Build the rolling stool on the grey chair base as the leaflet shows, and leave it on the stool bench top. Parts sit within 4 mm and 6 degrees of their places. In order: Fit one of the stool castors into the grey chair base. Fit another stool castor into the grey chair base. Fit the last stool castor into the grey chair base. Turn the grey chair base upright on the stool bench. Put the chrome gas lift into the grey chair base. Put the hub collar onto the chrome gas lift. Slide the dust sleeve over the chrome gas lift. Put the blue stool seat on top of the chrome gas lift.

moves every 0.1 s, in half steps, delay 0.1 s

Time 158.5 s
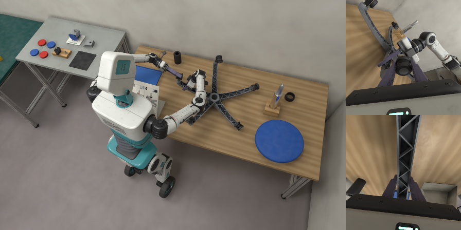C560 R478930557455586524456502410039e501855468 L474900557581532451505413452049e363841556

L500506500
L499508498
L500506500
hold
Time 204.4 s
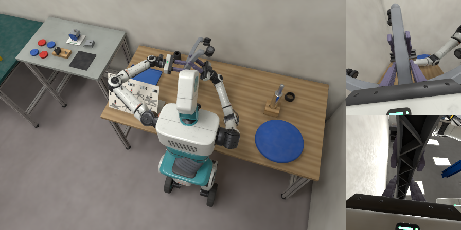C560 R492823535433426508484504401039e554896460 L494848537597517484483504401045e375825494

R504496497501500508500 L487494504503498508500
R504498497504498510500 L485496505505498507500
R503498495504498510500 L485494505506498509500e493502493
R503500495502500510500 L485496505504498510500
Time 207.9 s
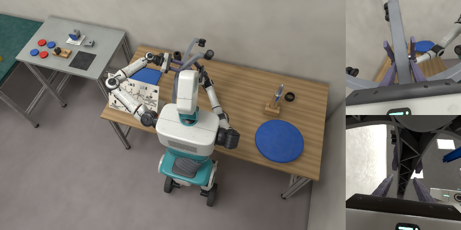C560 R492832535455411500485507401071e539894461 L488852538591539489485508401045e373823491

R500502500500500500508
R502506500
R508516499
R516530497
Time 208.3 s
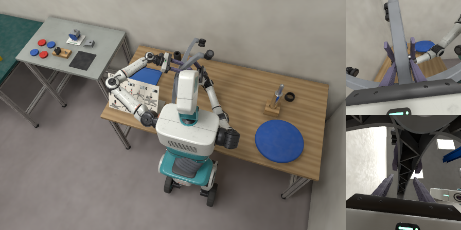C560 R492833535455411500485508401079e539894461 L488852538591539489485508401045e373823491

R524544498e495508493
R532554499500502498500
R536552496497506494500e511522480
R541540489494510489500e518540460
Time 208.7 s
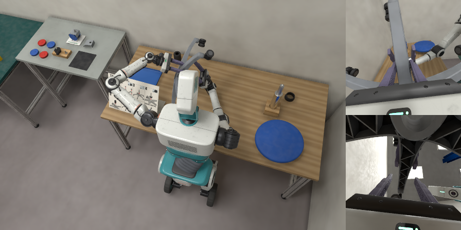C560 R498843535454411502483507402079e539896460 L488852538591539489485508401045e373823491

R544528484491514485500
R546524486491518481500e535546441
R548522486490518479500e529540442
R548520486488518480500
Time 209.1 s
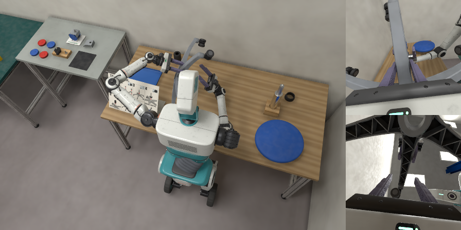C560 R508850532444418513473503404079e545906449 L488852538591539489485508401045e373823491

R548518486489518482500
R548520486489518482500
R550522485488518480500 L504502497
R550520483490518479500 L508502497500500502500
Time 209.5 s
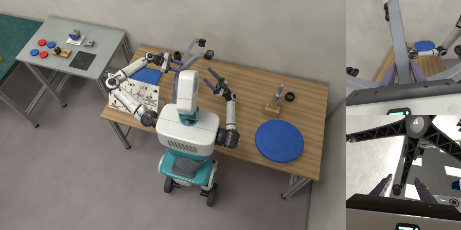C560 R519854528435430529459499409079e554913436 L488852538591539489485508401045e373823491

R550520483491518481500 L515504495501500506500
R550520483489520482500 L524506496501500508500
R552520483488520480500 L530508495502500510500
R554522485488518480500 L537510492502500512500
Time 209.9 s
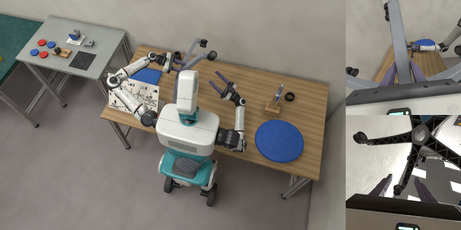C560 R530858525431444545446499416079e565915424 L492853537590543489484508402045e375821493

R557524486489520482500 L541512491502500514500
R557524486489522486500 L543514491502500514500
R558524484488522490500 L545516490502500514500
R562522483489524494500 L547518488503502516500
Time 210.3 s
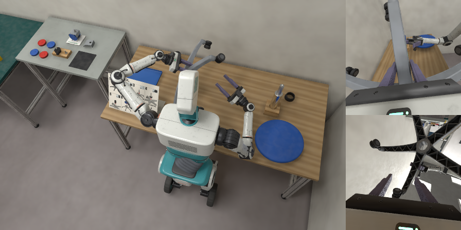C560 R543864521433458561433500426079e575914411 L502855536585552490484507402045e383814496

R564524485489528494500 L549520488503502516500
R564524485489528496500 L547522488503502516500
R564524485489526496500 L545520492502500514500
R564524483489526496500 L546518494502498510500
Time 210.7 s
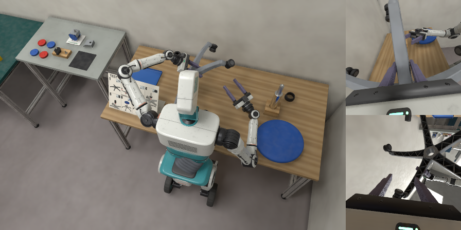C560 R557869518446467577419496441079e578912397 L513859533578562489481507402045e395807501

R566522483489528496500 L548514496501498506500
R568524484489528496500 L546508496503500504500
R566526485489528496500 L546506496503500504500
R564524483489528496500 L548506496503498504500
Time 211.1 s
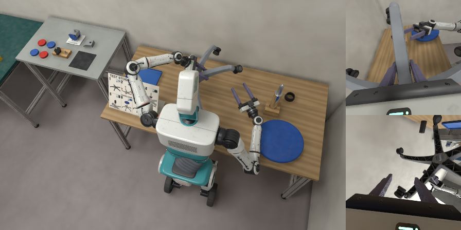C560 R572875514462476589408495460079e580909384 L523865532573567490481506402045e406803503

R566522481489528496500 L550506496503498504500
R566522481489528496500 L548508494503500504500
R564522481487528496500 L546514494503500504500
R563522479487528496500 L544518495503498504500
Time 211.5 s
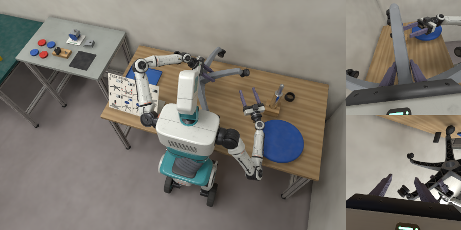C560 R586880510482485597402496481079e581904374 L533869531570571491481506402045e419801505

R565524479489526496500 L541522493501500504500
R567522478489526496500 L539522493501500504500
R567524478489528496500 L539524493501498506500
R565528479491528495500 L539526493503498506500
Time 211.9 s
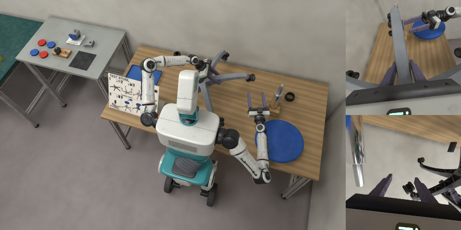C560 R603886505505496600400499504079e592888363 L544877529565575491480506402045e434801506

R569534476493528497500 L539528493503498504500
R571538474496530499500e498492490 L538528496503498504500
R573542474498532500500 L534526494501500506500
R575544473500532500500 L532524495501500506500
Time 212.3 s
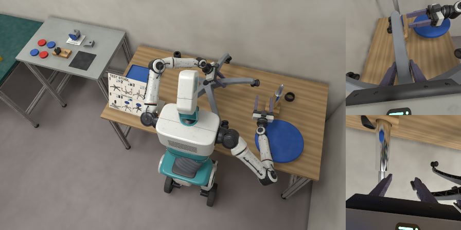C560 R616893501524499597403500524079e595883361 L552884528562578493481506402045e443803506

R569542476500530500500 L526520496
R557536480500526500500 L522514496502498502500
R540526485500518500500 L516510497502498502500
R522514488500510500500e496506503 L512506498
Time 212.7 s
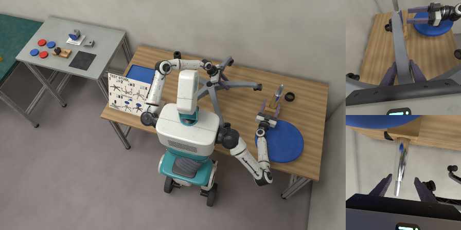C560 R630901496543499590410500543079e590889362 L558891527558581492480505402045e452807506

R511504494 L506500499502498500500
R502500498
hold
hold
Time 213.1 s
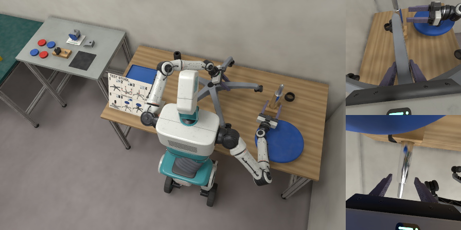C560 R632903495546499589411500546079e589890363 L559892527558581492480505402045e455808505

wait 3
R497498496 L500492502
hold
hold
L498490500502498498500
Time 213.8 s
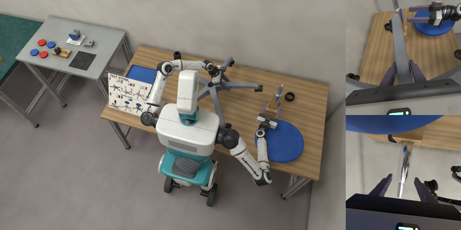C560 R632903495546499589411500546079e589890362 L559892527558581493480505402045e455808505

hold
L500492500
L502496500
L506500499502498500500
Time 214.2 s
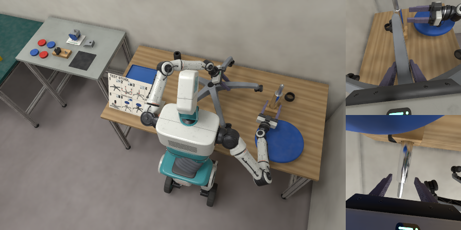C560 R632903495546499589411500546079e589890362 L559892527558581493480505402045e455808505

L508506499
L512510498502496502500
L514514498
L515516495502498502500
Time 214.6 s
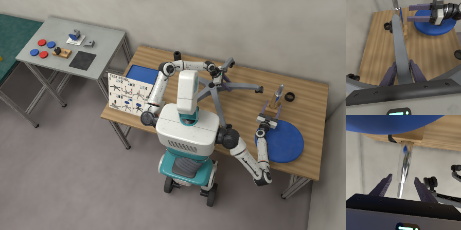C560 R632903495546499589411500546079e589890362 L561895527557582493480505402045e458810505

L516518497504498501500
L516520497505498503500
L514520498503500504500e521528503
L508520499503500504500
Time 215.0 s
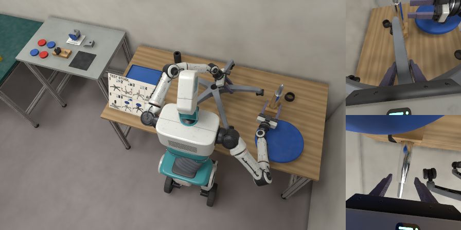C560 R632903495546499589411500546079e589890362 L565901526554584494481505402045e464814504

L502520502502498502500e508526509
L498520500503498504500
L496520499
L493518497502500502500
